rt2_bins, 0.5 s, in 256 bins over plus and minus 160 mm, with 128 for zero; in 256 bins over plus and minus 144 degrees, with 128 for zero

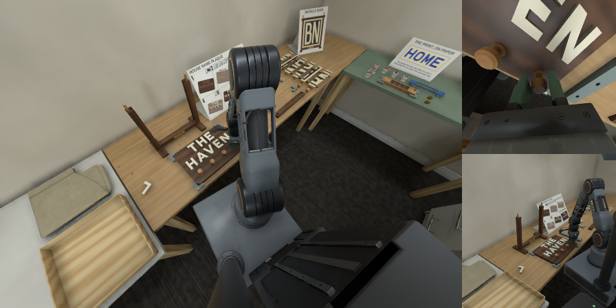R 384 -124 807, 0 0 -100, 86 -52 0, 32. Base. Head -31 60. Camera -3 132 1497, 43 -26 -87, -52 -86 0

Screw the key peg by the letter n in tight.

0 128 128 128 128 128 178 167 128 128 128 128 128
